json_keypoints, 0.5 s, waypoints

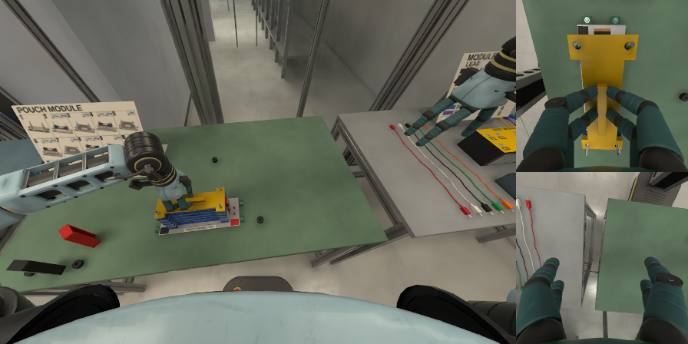R 450 -439 340, 0 0 -100, -25 97 0, 112, tips 19 -66 131, 19 66 131, -19 66 131, -19 -66 131. L 362 229 141, 2 1 -100, 99 12 2, 7, tips 18 12 130, 19 -12 131, -19 -12 131, -19 12 130. Base. Head 0 54. Camera 127 1 622, 58 0 -82, 0 -100 0
{"right": {"points": [449.6, -438.7, 460.0, 466.0, -502.8, 340.1, 433.4, -375.2, 339.8], "thumb": [18.6, -66.1, 131.1], "index": [18.6, 65.9, 131.1], "middle": [-18.6, 65.9, 131.1], "ring": [-18.6, -66.0, 131.1]}, "left": {"points": [359.3, 227.7, 260.8, 375.8, 230.5, 141.2, 348.5, 227.2, 140.5], "thumb": [18.5, 11.8, 129.7], "index": [18.6, -11.8, 130.6], "middle": [-18.6, -11.7, 130.6], "ring": [-18.6, 12.1, 130.5]}, "base": [0.0, 0.0, 0.000], "head": [0.002, 0.950]}

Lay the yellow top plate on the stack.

{"right": {"points": [449.1, -439.9, 460.0, 465.5, -503.0, 339.7, 432.8, -375.5, 340.3], "thumb": [18.6, -65.8, 131.2], "index": [18.6, 65.7, 131.2], "middle": [-18.6, 65.7, 131.2], "ring": [-18.6, -65.7, 131.2]}, "left": {"points": [364.8, 231.8, 256.0, 379.0, 231.4, 135.7, 346.7, 227.5, 136.3], "thumb": [18.5, 15.4, 130.0], "index": [18.6, -15.2, 130.8], "middle": [-18.6, -15.1, 130.8], "ring": [-18.6, 15.6, 130.7]}, "base": [0.3, -0.2, 0.000]}
